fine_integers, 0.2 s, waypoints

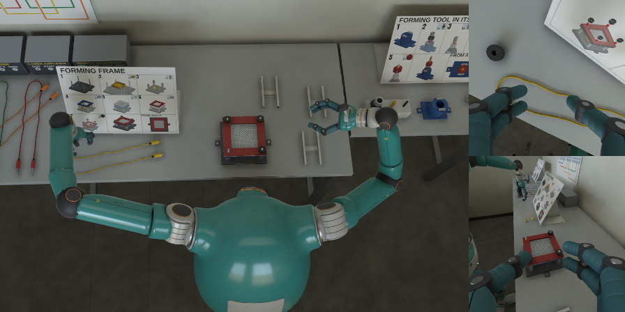R 399 -217 322, 23 86 -45, 97 -24 4, 40, tips 0 -29 146, 12 28 146, -12 28 146. L 399 616 81, 0 -1 -100, 49 -87 1, 50, tips 0 34 145, 12 -33 147, -12 -33 146. Base. Camera -236 134 1784, 32 -5 -94, -4 -100 4
39926,-21668,32151,-17527,-14130,-11170,4038,0,-2939,14583,1152,2828,14615,-1151,2790,14627,39911,61633,8118,30229,7979,-23,5008,0,3412,14530,1151,-3310,14655,-1152,-3302,14625,0,0,0

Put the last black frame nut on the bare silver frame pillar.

39936,-21658,32146,-17527,-14131,-11165,4030,0,-2916,14578,1152,2768,14616,-1151,2807,14626,40234,66518,7279,29299,10967,-20,4995,0,3390,14527,1151,-3271,14661,-1152,-3310,14618,2,-8,-1
